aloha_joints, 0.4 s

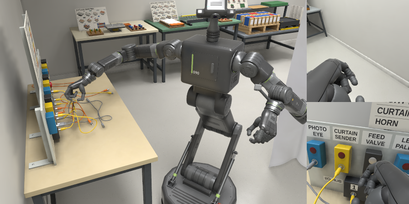R joints -4 78 2 95 56 -29 63, 515 -532 197, 51 31 -80, 76 -60 24, 12, tips 18 28 107, 18 66 108, 6 44 74, -10 40 66, -21 39 59. L joints -15 51 36 137 59 -78 62, 365 354 235, 29 -48 -83, -86 -50 -1, 11, tips 17 -28 107, 17 -66 108, 7 -43 74, -10 -41 66, -21 -40 59. Torso joints 328. Base. Camera 1275 562 880, -70 -52 -48, -59 81 -2
[-0.267, 0.890, 0.627, 2.387, 1.022, -1.360, 1.079, 0.12, 0.017, -0.028, 0.107, 0.017, -0.066, 0.108, 0.007, -0.043, 0.074, -0.010, -0.041, 0.066, -0.021, -0.040, 0.059, -0.070, 1.359, 0.026, 1.654, 0.983, -0.513, 1.105, 0.13, 0.018, 0.028, 0.107, 0.018, 0.066, 0.108, 0.006, 0.044, 0.074, -0.010, 0.040, 0.066, -0.021, 0.039, 0.059, 0.328, 0.000, 0.000, 0.000]

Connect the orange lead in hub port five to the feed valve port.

[-0.267, 0.890, 0.627, 2.387, 1.022, -1.360, 1.078, 0.12, 0.018, -0.027, 0.106, 0.017, -0.066, 0.108, 0.007, -0.043, 0.074, -0.010, -0.040, 0.067, -0.021, -0.040, 0.059, -0.021, 1.033, 0.387, 1.656, 1.040, -0.925, 0.709, 0.12, 0.017, 0.028, 0.107, 0.019, 0.066, 0.108, 0.006, 0.044, 0.074, -0.010, 0.040, 0.065, -0.021, 0.039, 0.059, 0.328, 0.000, 0.000, 0.000]
